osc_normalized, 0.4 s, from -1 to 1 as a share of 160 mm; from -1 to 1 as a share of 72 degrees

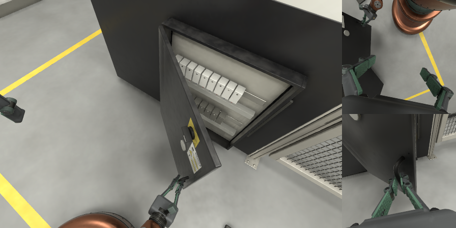R 310 -469 309, 65 -60 -47, -68 -74 0, 11. L 427 -64 806, 0 0 -100, 0 100 0, 138. Camera 238 -379 1080, 48 -13 -87, -19 -98 5

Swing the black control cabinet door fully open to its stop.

[0.005, 0.225, 0.001, -0.009, -0.004, 0.013, 1.00, 0.000, 0.000, 0.000, 0.000, 0.000, 0.000, -1.00]
